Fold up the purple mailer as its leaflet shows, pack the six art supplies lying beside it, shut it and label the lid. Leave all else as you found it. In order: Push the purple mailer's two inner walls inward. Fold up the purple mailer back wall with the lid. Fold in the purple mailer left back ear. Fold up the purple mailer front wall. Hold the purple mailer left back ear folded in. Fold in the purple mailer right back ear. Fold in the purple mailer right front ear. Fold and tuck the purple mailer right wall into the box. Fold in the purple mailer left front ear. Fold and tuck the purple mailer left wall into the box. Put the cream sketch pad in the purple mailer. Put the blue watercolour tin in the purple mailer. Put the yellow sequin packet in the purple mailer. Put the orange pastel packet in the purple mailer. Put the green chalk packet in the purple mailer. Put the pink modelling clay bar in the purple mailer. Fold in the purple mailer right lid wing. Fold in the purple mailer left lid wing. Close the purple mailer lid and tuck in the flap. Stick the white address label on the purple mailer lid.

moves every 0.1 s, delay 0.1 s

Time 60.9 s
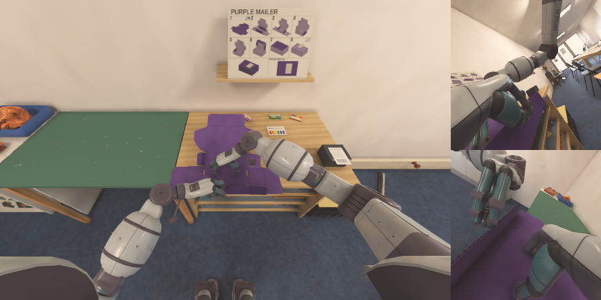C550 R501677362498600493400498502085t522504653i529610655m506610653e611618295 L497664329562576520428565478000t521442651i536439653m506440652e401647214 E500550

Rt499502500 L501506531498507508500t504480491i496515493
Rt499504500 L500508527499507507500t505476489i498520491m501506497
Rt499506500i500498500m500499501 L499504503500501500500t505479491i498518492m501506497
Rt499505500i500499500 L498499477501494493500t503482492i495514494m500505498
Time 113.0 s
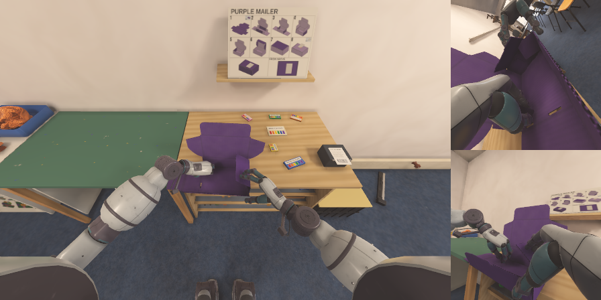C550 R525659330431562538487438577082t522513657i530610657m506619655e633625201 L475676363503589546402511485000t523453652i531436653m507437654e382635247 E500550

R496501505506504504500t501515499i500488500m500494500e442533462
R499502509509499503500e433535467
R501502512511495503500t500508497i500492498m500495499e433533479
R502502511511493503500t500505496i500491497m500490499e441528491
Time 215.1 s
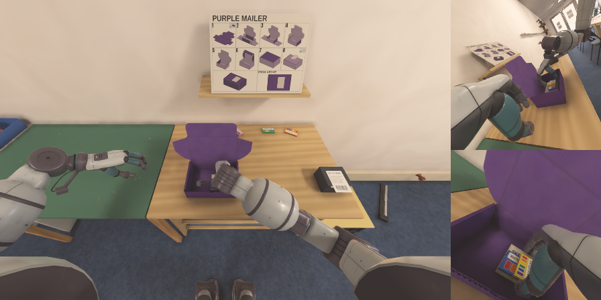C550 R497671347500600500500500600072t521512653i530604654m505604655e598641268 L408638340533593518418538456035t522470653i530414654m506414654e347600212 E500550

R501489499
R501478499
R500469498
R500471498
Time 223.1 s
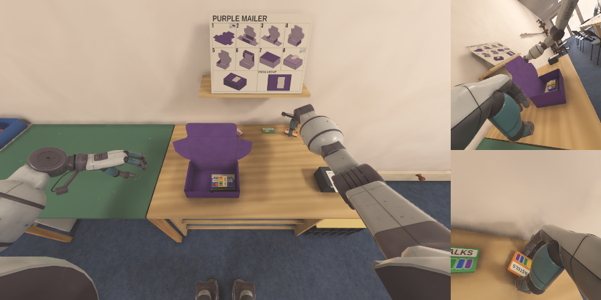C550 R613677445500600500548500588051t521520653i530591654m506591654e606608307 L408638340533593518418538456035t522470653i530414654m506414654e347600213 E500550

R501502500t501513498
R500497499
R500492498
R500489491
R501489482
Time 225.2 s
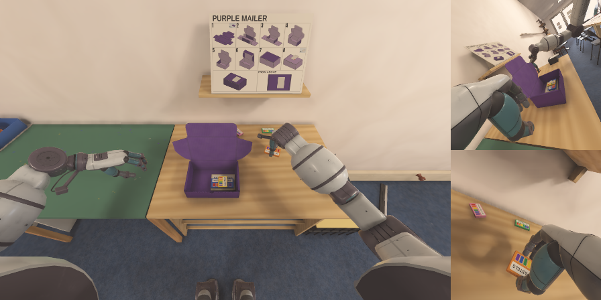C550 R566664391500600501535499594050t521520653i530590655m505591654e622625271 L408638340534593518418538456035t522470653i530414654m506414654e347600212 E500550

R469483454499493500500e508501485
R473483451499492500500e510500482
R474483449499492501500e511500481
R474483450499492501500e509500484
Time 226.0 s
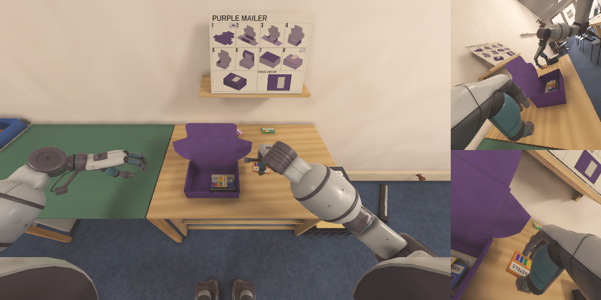C550 R542650353500600501516499599050t521520653i530590655m506591654e627627259 L408638340533593518418538456035t522470653i530414654m506414654e347600212 E500550

R446495481498495500500e465519518
R444499491499496500500e458520523
R441501498499496500500
R440501501499496500500
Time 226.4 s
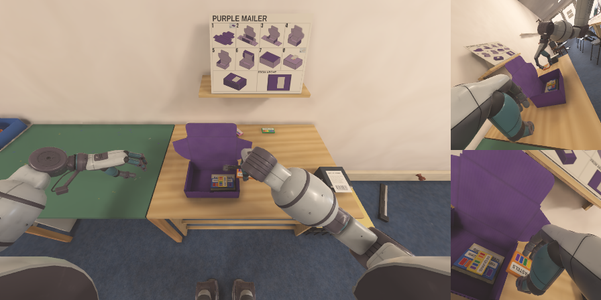C550 R519648346500600500509500600050t521520653i530590655m506590654e611635267 L408638340533593518418538456035t522470653i530414654m506414654e347600212 E500550

R440501501500497500500
R441502500500497500500e451511521
R442503499500497501500e454508520
R443503500500497501500
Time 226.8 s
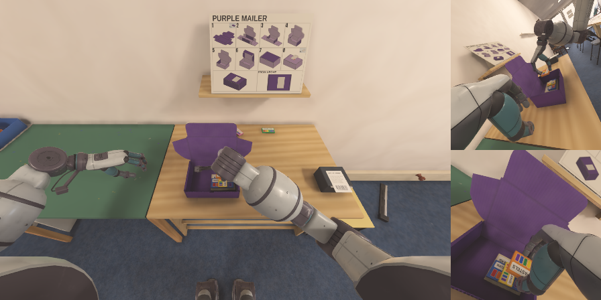C550 R495649347500600500504500600050t521520653i530590655m506590654e590640277 L408638340533593518418538456035t522470653i530414654m506414654e347600213 E500550

R444506500500497500500
R445508501500497500500
R456523501500497500500e470504503
R470536500e485506494
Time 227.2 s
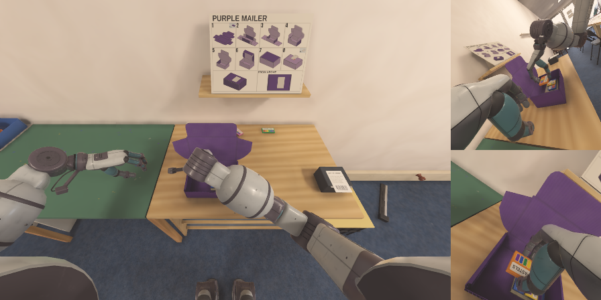C550 R475652347501600499501501600050t521520653i530590655m506590654e576642281 L408638340533593518418538456035t522470653i530414654m506414654e347600212 E500550

R486530500501499501500e497505492
R496513499
hold
hold
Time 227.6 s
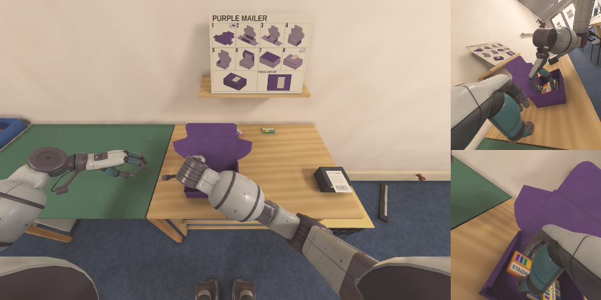C550 R469661347500600500500500600050t521520653i530590655m506590654e571643279 L408638340533593518418538456035t522470653i530414654m506414654e347600212 E500550

hold
hold
hold
R501499500
R501499499
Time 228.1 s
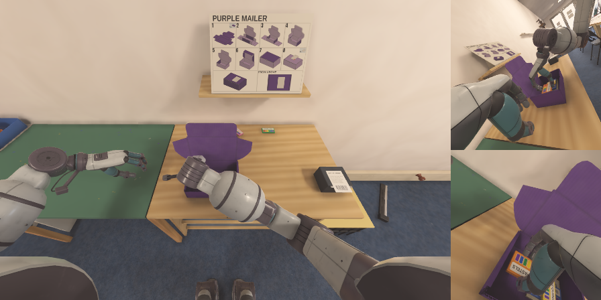C550 R470661347500600500500500600050t521520653i530590655m506590654e572643279 L408638340533593518418538456035t522470653i530414654m506414654e347600212 E500550

hold
hold
hold
R501521502
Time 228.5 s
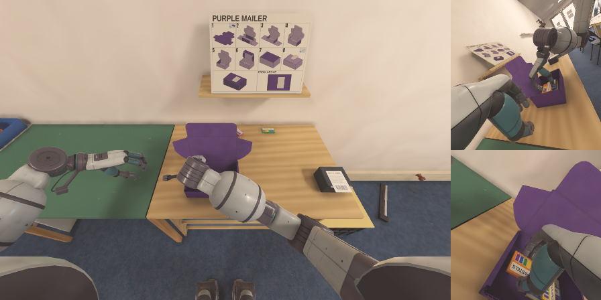C550 R470661347500600500500500600050t521520653i530590655m506590654e572644279 L408638340533593518418538456035t522470653i530414654m506414654e347600212 E500550

R502541503
R502545502e507505487
R500530501t501510499i499494499m500496499e505503493
R500514501t500503500i500498500m500499500e503501497
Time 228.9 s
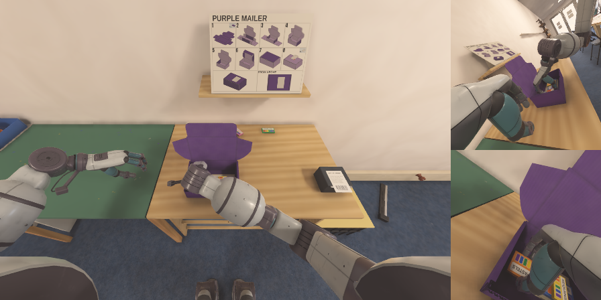C550 R470674348500600500500500600050t521520653i530590655m506590654e573645275 L408638340533593518418538456035t522470653i530414654m506414654e347600212 E500550

R500507499t500499500i500501500m500501500e501501497
R501501499500501500500e500500499
Rt500499500i500501500m500501500
Ri500501500m500501500
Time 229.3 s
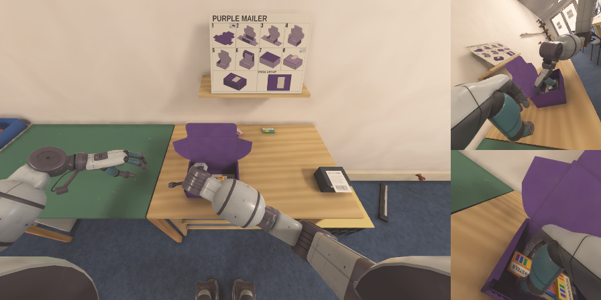C550 R471676348500600500500500600053t521518653i530591655m506592654e574645274 L408638340533593518418538456035t522470653i530414654m506414654e347600213 E500550

R500501500t500497500i500503500m500503500
Rt500494500i500510500m500509500
Ri500513500m500509500
Rt500497500i499513500
Rt501501500i499509499
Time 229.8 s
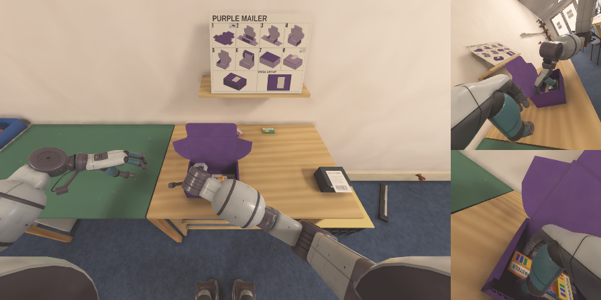C550 R470676348500600500500500600065t521513653i530599655m506600655e574645274 L408638340533593518418538456035t522470653i530414654m506414654e347600213 E500550

hold
Ri500501500
Ri500496500
R500499500i500495500
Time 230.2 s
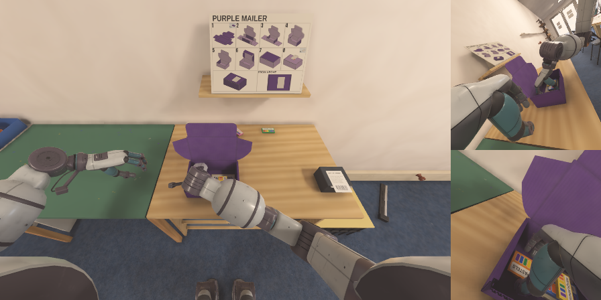C550 R470676348500600500500500600070t522514653i530607654m506601654e574645274 L408638340533593518418538456035t522470653i530414654m506414654e347600212 E500550

R500492500i500495500m499501500
R499481500
R498465500
R498454499e493493516
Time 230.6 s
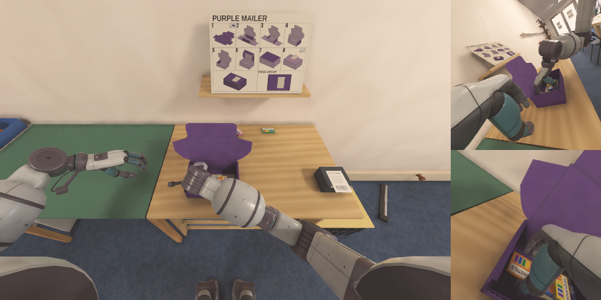C550 R471673347500600500501500600067t522514653i529602654m505602654e574645275 L408638340533593518418538456035t522470653i530414654m506414654e347600212 E500550

R500447497e492491519
R505449496t500498500i500502500m501501500e495492518
R524465496t500495500i500506500m501505500e513495507
R544484497t500491500i500509500m500508500e536496495
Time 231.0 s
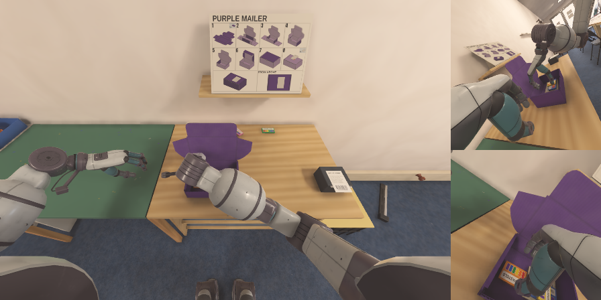C550 R471652346500600500500500600068t522514653i530602654m506603654e573642281 L408638340534593518418538456035t522470653i530414654m506414654e347600212 E500550

R559496498t500489500i500511500m500510500e551495485
R562498498t500489500i500511500m500511500e555493482
R562500498t500489500i500511500m500511500e556491480
R562499500t500489500i500508501m500511500e557488479
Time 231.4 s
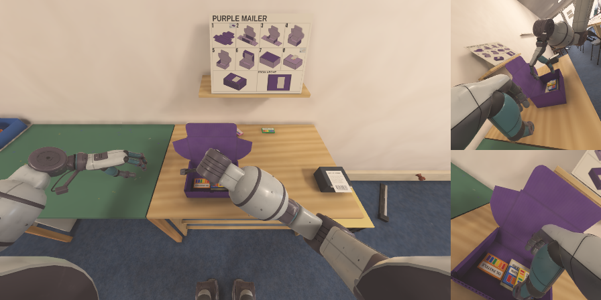C550 R491649346500600500500500600090t522503653i530614654m506613654e588640277 L408638340534592518419538456035t522470653i530414654m506414654e347600212 E500550

R562497501t500490500i500506501m500510500e556484478
R562496501i500504501m500507500e555480477
R560497502i500504500e553478477
R559498504500501500500t500499500i500503499e550475477
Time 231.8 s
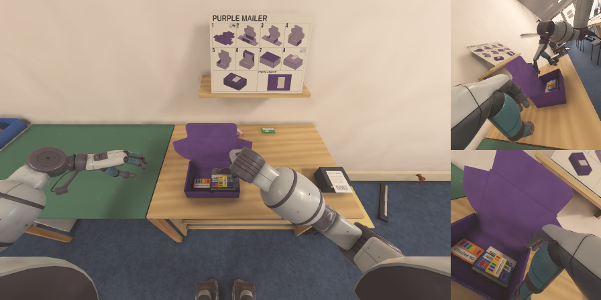C550 R516648345500600500500500600115t521490653i530624655m506626655e611634268 L408638340534592518419538456035t522470653i530414654m506414654e347600212 E500550

R557498511e546474481
R555496520e541472486
R551498530e532474493
R546499536500501500500e524477499
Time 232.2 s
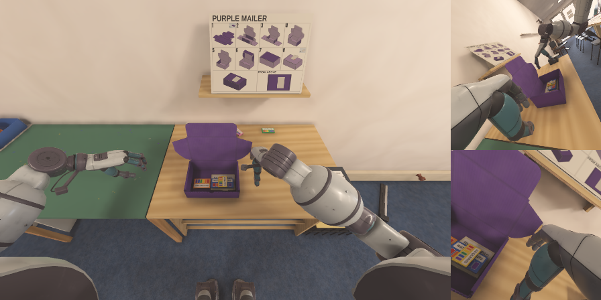C550 R541647351500600500501500600118t521489653i530627654m506627655e633621259 L408638340534593518419538456035t522470653i530414654m506414654e347600212 E500550

R543501539
R542501540
R542500542
R540501543
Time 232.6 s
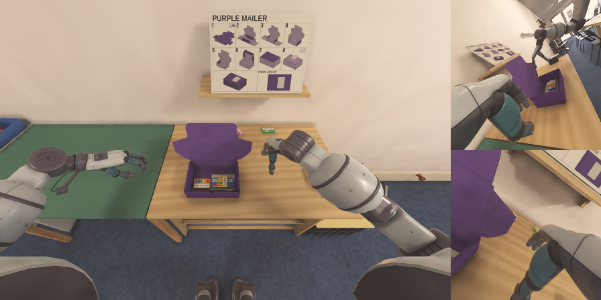C550 R557647365500600499502501600118t521489653i530627654m506627655e639616260 L408638340533593518418538456035t522470653i530414654m506414654e347600212 E500550

R537504545501501500500
R533508548502501500500
R524513552504501500500
R516518554506501499500e485506520
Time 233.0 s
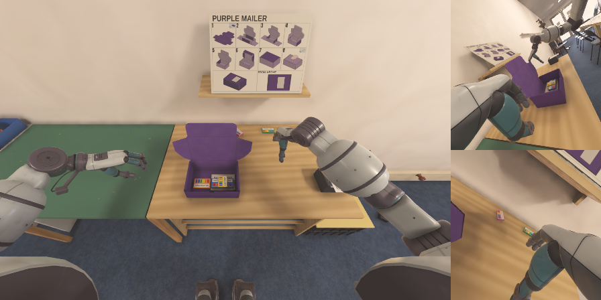C550 R571649383500600500502500600118t521489653i530627654m506627655e640612265 L408638340533593518418538456035t522470653i530414654m506414654e347600212 E500550

R507523553508501499500e479510521
R502525552508501500500
R499526552508500500500
R498526553508500500500
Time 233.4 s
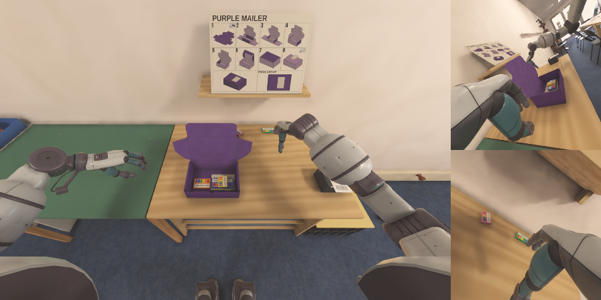C550 R576657405500600507503493600118t521489653i530627654m506627654e632615274 L408638340533593518418538456035t522470653i530414654m506414654e347600212 E500550

R498522555
R497518557505501500500
R497511559
R496510554
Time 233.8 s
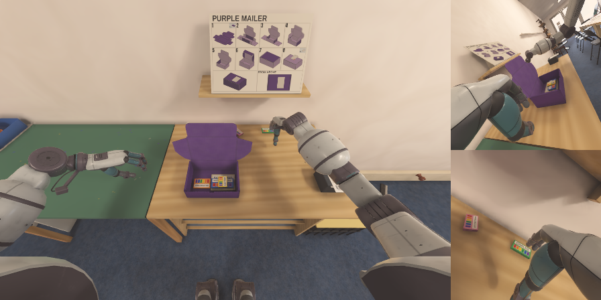C550 R576665427499599514504486599118t521489653i530627654m506627654e619618287 L408638340533593518418538456035t522470653i530414654m506414654e347600213 E500550

R497504536e479491529
R497502514501500499500
hold
hold
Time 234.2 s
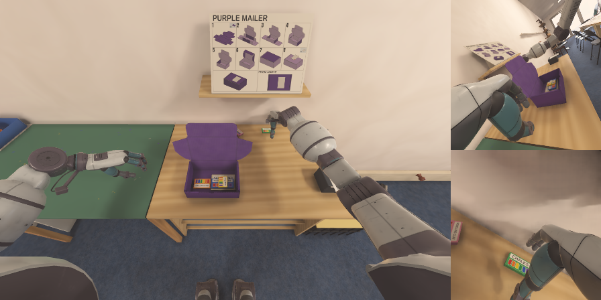C550 R576668442500599515504485599118t521489653i530627654m506627654e611614298 L408638339533593517418538456035t522470653i530414654m506414654e347600212 E500550

hold
hold
hold
R499501501
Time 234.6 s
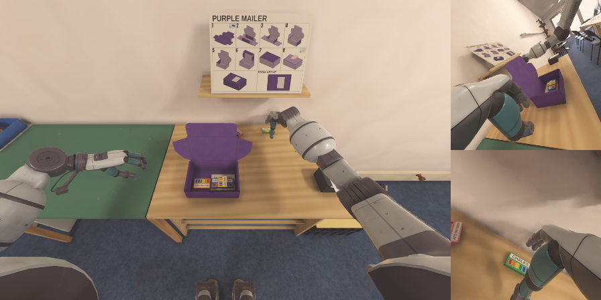C550 R575668442500599515504485599118t521489653i530627654m506627654e610615298 L408638340533593518418538456035t522470653i530414654m506414654e347600212 E500550

R499501500
hold
hold
hold
